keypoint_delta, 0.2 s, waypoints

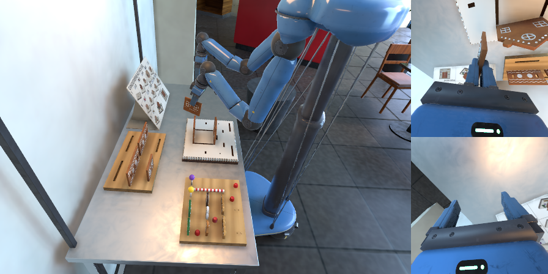R 13 687 1457, 0 100 0, -37 0 -93, 94. L -18 686 1091, -28 95 16, -39 4 -92, 11. Base. Camera 872, 4 65 76, 100 -7 0

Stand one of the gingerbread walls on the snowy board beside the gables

L525512504511502496496503478 B500500500
